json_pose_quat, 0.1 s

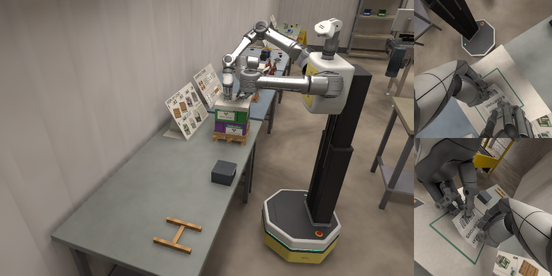R 574 -161 287, 0 0 -100, 1 100 0, 13, tips 16 36 134, 25 64 135, 7 65 135, -11 66 131. L 510 -151 297, 69 -14 -71, 70 -10 71, 0, tips 17 -43 134, 26 -55 135, 7 -56 135, -11 -46 60. Base. Camera 598 1536 986, 6 -86 -51, -100 -7 0
{"right": {"position": [0.574, -0.161, 0.287], "rotation": [0.000, -0.004, -1.000, -0.001], "gripper": 0.013, "thumb": [0.016, 0.036, 0.134], "index": [0.025, 0.064, 0.135], "middle": [0.007, 0.065, 0.135], "ring": [-0.011, 0.066, 0.131]}, "left": {"position": [0.510, -0.151, 0.297], "rotation": [0.303, 0.704, 0.597, 0.237], "gripper": 0.000, "thumb": [0.017, -0.043, 0.134], "index": [0.026, -0.055, 0.135], "middle": [0.007, -0.056, 0.135], "ring": [-0.011, -0.046, 0.060]}, "base": [0.000, 0.000, 0.000]}

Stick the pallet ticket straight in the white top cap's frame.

{"right": {"position": [0.574, -0.162, 0.284], "rotation": [0.001, -0.004, -1.000, -0.001], "gripper": 0.014, "thumb": [0.017, 0.036, 0.134], "index": [0.025, 0.066, 0.136]}, "left": {"position": [0.510, -0.152, 0.297], "thumb": [0.012, -0.053, 0.130], "index": [0.024, -0.049, 0.133], "middle": [0.006, -0.053, 0.134]}}
